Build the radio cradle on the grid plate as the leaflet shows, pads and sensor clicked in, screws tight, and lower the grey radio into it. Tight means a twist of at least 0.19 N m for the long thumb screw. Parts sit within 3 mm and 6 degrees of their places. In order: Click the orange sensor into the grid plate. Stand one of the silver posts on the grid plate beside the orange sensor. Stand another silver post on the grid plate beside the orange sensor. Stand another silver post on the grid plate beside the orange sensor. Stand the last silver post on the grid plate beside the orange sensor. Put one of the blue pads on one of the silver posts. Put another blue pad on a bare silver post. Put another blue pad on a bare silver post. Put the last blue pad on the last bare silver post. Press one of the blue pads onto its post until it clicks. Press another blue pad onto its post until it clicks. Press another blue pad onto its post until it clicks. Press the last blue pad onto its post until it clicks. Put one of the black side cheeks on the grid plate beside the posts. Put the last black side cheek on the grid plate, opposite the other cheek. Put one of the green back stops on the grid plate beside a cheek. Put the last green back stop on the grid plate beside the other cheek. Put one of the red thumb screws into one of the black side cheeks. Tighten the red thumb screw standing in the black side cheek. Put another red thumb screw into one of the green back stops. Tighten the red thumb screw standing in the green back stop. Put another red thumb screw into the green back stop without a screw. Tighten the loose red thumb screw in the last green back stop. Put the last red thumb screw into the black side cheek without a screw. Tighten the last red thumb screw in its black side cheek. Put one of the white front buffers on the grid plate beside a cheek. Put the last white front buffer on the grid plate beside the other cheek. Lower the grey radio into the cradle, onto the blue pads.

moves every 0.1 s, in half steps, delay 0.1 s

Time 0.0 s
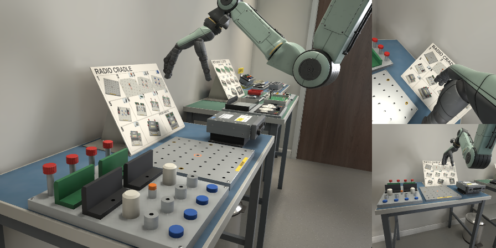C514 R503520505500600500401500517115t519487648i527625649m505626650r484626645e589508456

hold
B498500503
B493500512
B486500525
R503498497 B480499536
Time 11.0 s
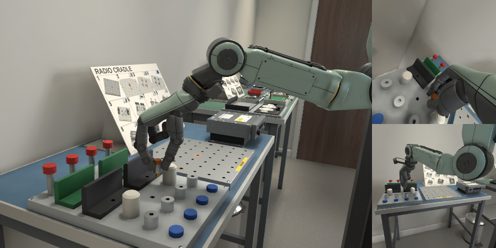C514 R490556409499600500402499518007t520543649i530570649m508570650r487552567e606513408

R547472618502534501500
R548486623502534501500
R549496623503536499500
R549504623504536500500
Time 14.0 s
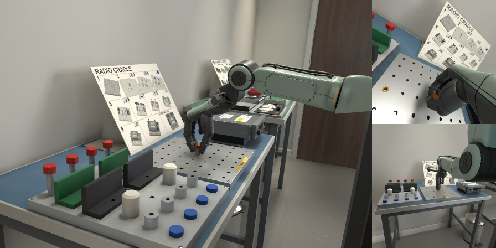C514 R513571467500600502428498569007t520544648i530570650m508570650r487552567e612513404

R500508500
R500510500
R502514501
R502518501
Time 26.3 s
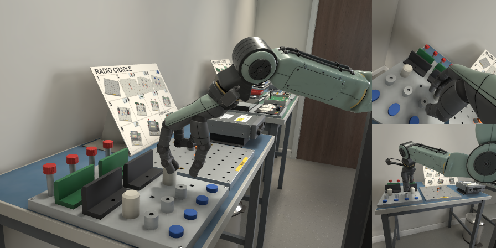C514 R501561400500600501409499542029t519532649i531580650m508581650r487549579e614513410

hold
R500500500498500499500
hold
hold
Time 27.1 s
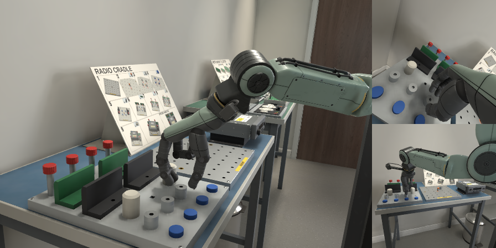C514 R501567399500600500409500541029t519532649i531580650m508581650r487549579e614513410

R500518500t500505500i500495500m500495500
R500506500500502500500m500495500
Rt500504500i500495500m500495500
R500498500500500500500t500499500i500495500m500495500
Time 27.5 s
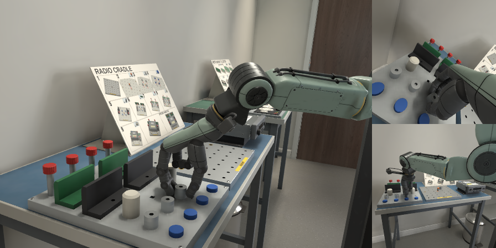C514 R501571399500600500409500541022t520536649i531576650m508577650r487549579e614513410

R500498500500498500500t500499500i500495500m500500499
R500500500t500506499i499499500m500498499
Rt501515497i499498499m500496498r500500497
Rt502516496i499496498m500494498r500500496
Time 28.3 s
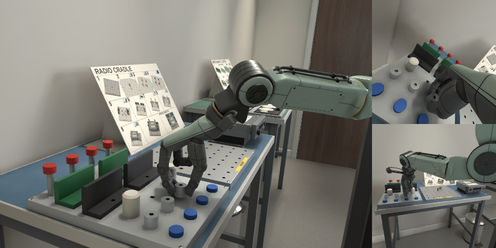C514 R501569399500600500409500541017t520538649i531574650m508575650r487549575e615513410

R523470565501506494500t501515496r500501497
R530478588499506493500t501516495m499491496r500501497
R533486601499506493500t502519494i498491497m500490496r500501497
R535492602500508496500r500501497
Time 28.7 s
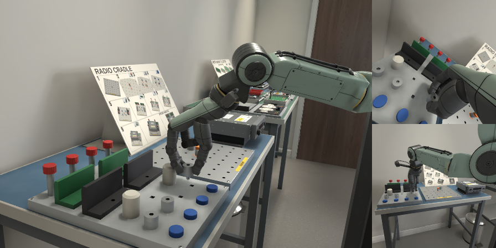C514 R506562413503600499410503544017t520538649i531573650m508574650r487549571e618512409

R532494598501508498500t502519494
R533496596501508498500r500501498
R533498596500508500500r500501499
R533502596502506501500
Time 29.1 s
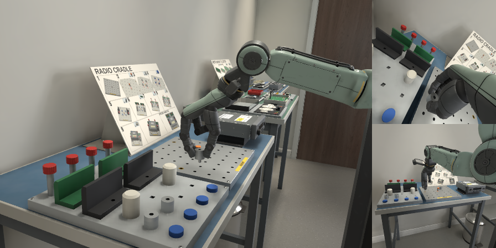C514 R513561435506600497413506548017t520538649i531573650m509574650r487551568e621512404

R535504597504506502500
R536506600503508503500
R535506597504508506500
R532510585506506507500
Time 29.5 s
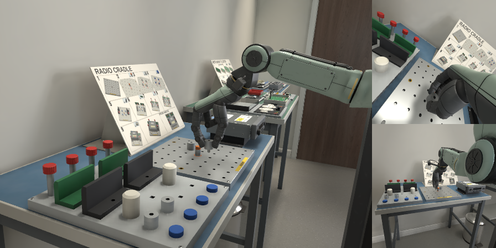C514 R522562459503600497416504553017t520538649i531573650m509574650r487551567e617512399

R525516566506506505500
R514524542
R505526522
R502516510
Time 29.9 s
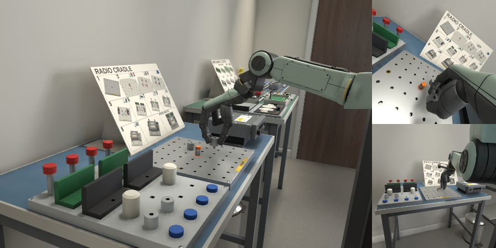C514 R526565471499600499417500556017t520538649i531573650m509574650r487551567e615512398

hold
hold
hold
R499502497
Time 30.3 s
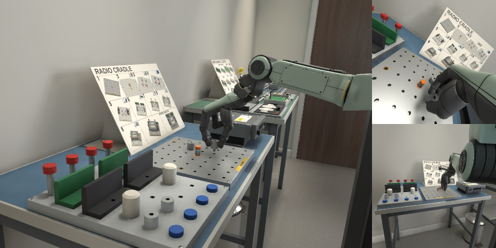C514 R526567473499600500417500556017t520538649i531573650m509574650r487551567e615512398

R499506497
R501510498502500501500
R501508498
R500506500
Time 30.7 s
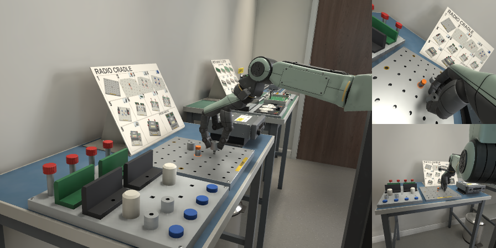C514 R526568472499600501417499556017t520538649i531573650m509574650r487551567e615512398

R499506502
R500508500
R500508500
R500508500
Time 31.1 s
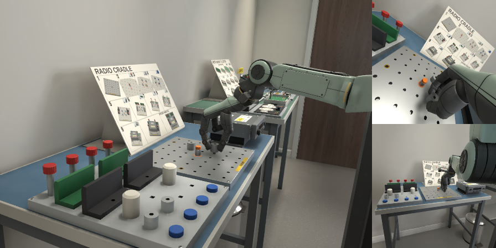C514 R526570472499600501417499556017t520538649i531573650m509574650r487551567e615512398

R500508500
R500508500
R500506500499500502500
hold
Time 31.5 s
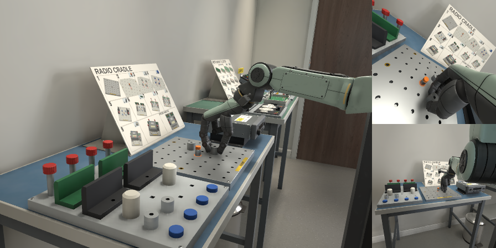C514 R526572472499600501417499556017t520538649i531573650m509574650r487551567e615512398

hold
Rt501512497i499495498m499494498
R500502500498502499500t500502500i500499500m500499500
Rt500499500i500501500m500501500
hold
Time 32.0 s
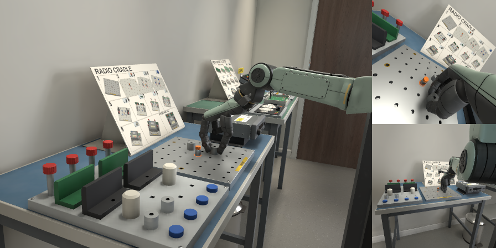C514 R526572472498600500418499557018t519537649i531573650m508574650r487551567e615512398

Rt500500499i500501500m500501500
R501502498t500499500i500501500m500501500
Rt500496500i500504500m500504500
Ri500504500m500505500
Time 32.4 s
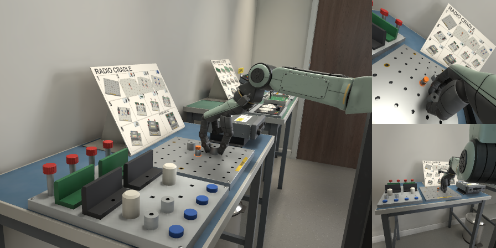C514 R526572472499600500418499557022t519535649i531575650m508577650r487551567e615512398

R500498500t500499500i500501500m500501500r500500501
R500482500t500498500i500503500m500502500r500498506
R499462497t500499500m500501500r500499506
R493454481501498498500r500499507
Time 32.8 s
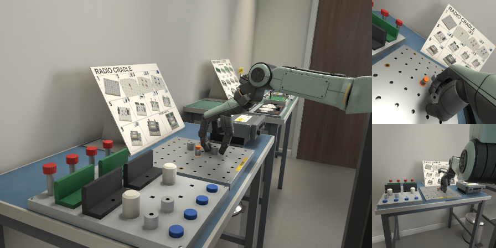C514 R526571472499600500418499557028t519532649i531578650m508580650r487551569e615512398

R486454463499498497500r500499506
R474462436497496497500r500499505
R465470412496494494500r500499503
R462480404496494494500
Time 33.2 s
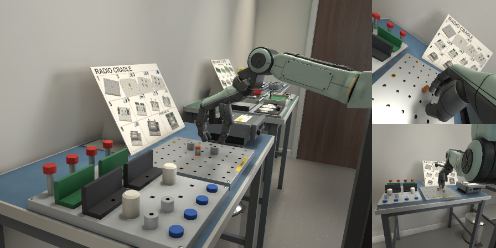C514 R523561464500600500417500555030t519532649i531581650m508581650r487549578e618512398

R464486405496494494500
R464490405497494497500
R462492404499494497500
R463496402499494497500
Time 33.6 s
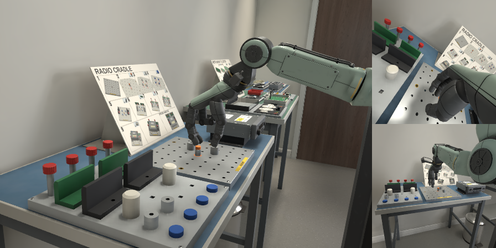C514 R515557440505600499414505552030t519532649i531581650m508581650r487548579e621512404

R463498402498492499500
R464500400497492501500
R461500397499494502500
R461502392501494503500
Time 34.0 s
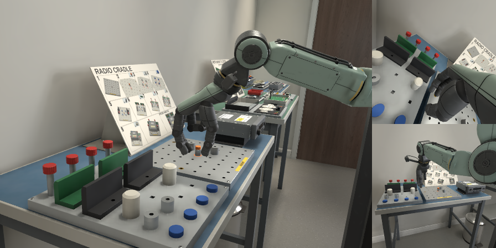C514 R508557421506600500412505548030t519532649i531581650m508581650r487548579e618512407

R461504392498492504500
R462506395498492505500
R465508407498494505500
R472512426498496505500
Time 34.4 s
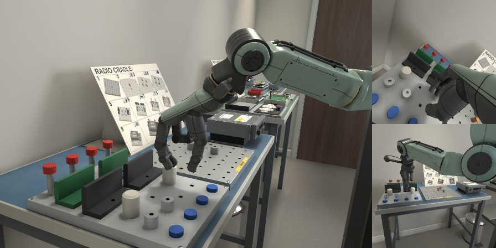C514 R499557398503600501410502544030t519532649i531581650m508581650r487548579e609513409

R481518450496496505500
R491526472
R497522488
hold
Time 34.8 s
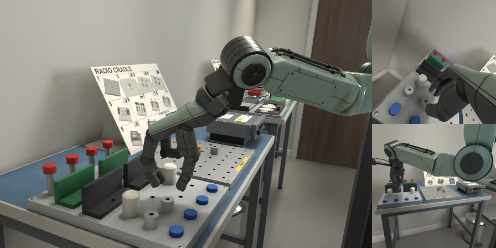C514 R495561385500600500409500541030t519532649i531581650m508581650r487548579e604513408

hold
hold
hold
R498520499
